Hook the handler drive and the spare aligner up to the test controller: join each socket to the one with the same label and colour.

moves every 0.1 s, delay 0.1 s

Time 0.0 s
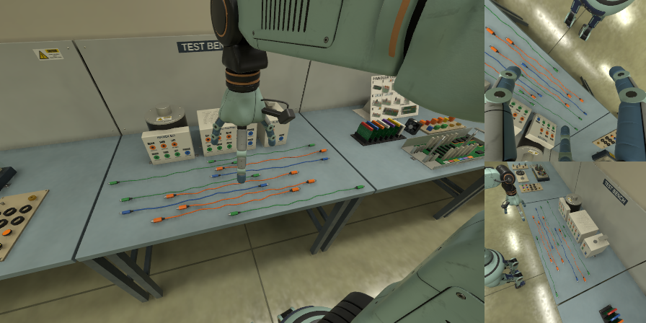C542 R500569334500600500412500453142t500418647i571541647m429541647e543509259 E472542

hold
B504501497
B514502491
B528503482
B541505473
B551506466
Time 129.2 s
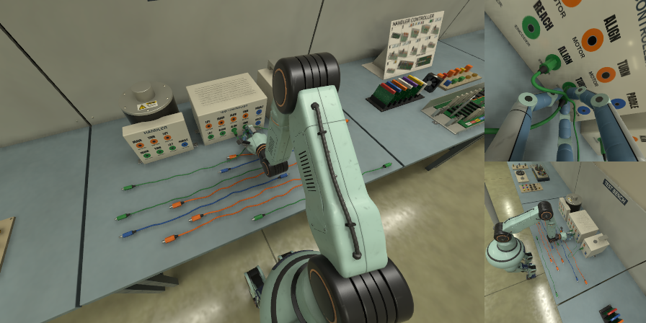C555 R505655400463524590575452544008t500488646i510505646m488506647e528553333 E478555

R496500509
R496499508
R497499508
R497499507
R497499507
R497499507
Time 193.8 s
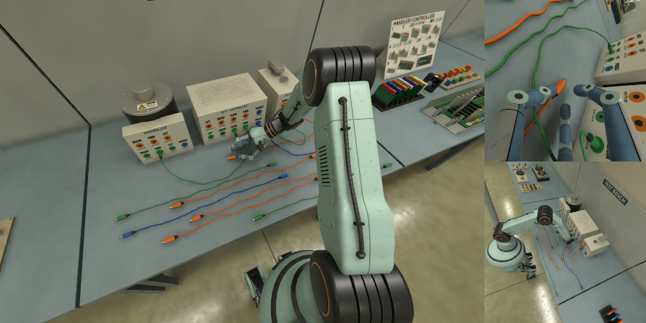C555 R493657372420558482453459578031t500477646i520512646m480512647e543550332 E478555

R491509496500498501500
R497508499
R500506499
R500505499
R500504500
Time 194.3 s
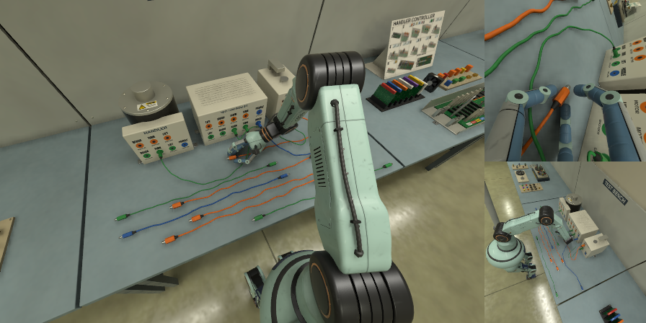C555 R490662370420557480451459577031t500477646i520512646m480512647e540553334 E478555

Rt500499501
Rt500498501m499499500
hold
Rt500497501
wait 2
Rt500510501i490494500m509493500
Rt500501500i497497499m503497499
Rt500503499i496497498m504497498
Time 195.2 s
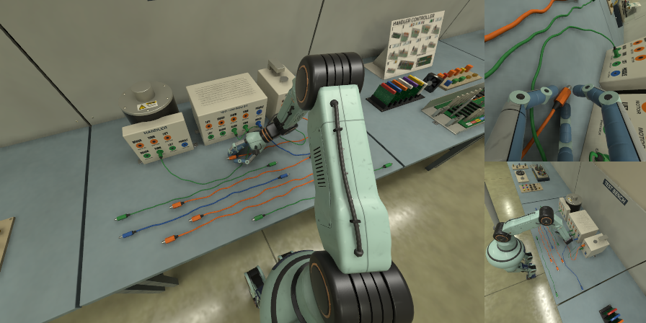C555 R491662370420557480451459577023t500481647i517510647m483510647e540554334 E478555

R500500500t500503499i495497498m505497498
hold
hold
Rt500503499
hold
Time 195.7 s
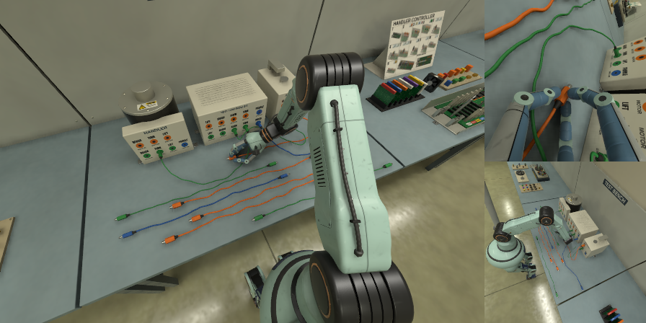C555 R491662370420557480451459577015t500483646i511506645m486510646e541554334 E478555

hold
Rt500503499m504496498
hold
hold
R500491499
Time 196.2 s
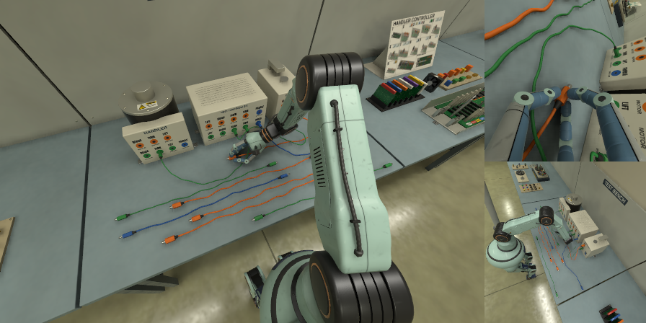C555 R491662370420557480451459577014t500483646i510506645m486510646e541554334 E478555

R499482499500501500500t500504499i499499500m504496498
R497478498500505500500
R494479497500510500500
R491481497500514500500
R489485497500515500500
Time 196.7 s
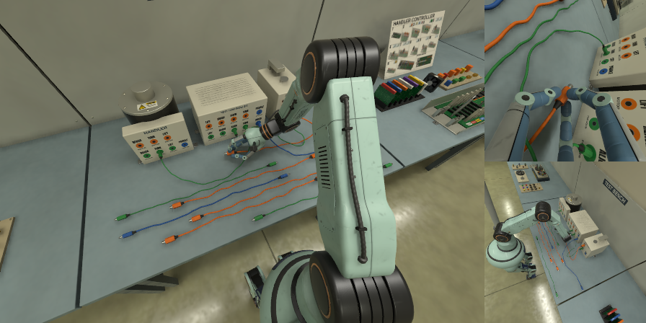C555 R489653369419557489460459582014t500484647i510505645m486510646e540545329 E478555

R492487497500516500500
R497489499500516500500
R500490501500516500500
R502491502500515500500
R504491503500515500500
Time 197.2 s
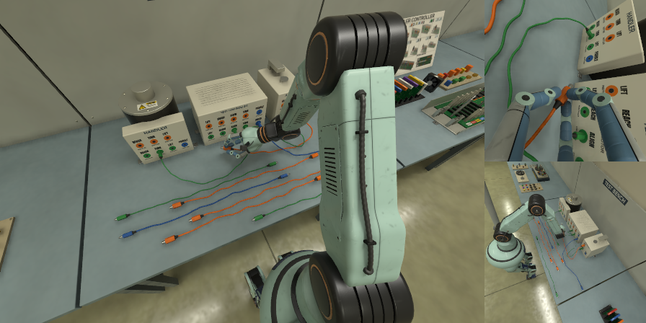C555 R486646370420557516488459590013t500484647i510505645m486510646e538533319 E478555

R505491504500516500500
R506491506500516500500
R507492507500516500500
R507493507500516500500
R507493507500515499500
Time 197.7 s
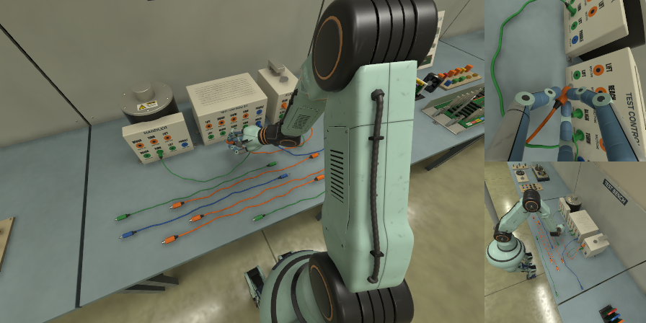C555 R490642373427557537513459590013t500484647i510505645m486510646e538528313 E478555

R507492508500515499500
R507492509500516500500
R506494509500516500500t500504498i498499499m506495497
R505496509500516500500t500505497i497499498m507494496
R504496509500516500500t500506497i496498498m508494496
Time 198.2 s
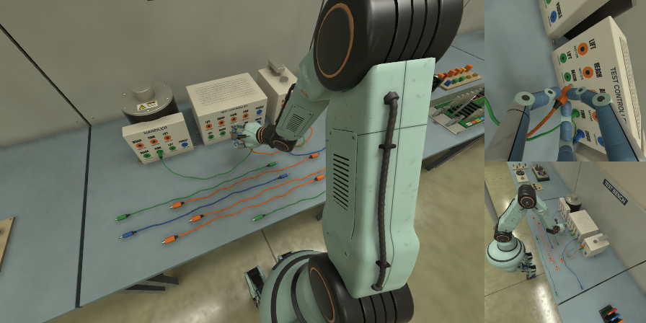C555 R493638378441558556538459583013t500484647i510505645m486510646e536523307 E478555

R502496510501516500500
R500497511501516500500t500506497i496498498m509493495
R499498512500516500500t500505498i498499499m508493496
R498498514500516500500t500506497i497498498m509493495
R498498515501515500500t500507497i496498498m510492495
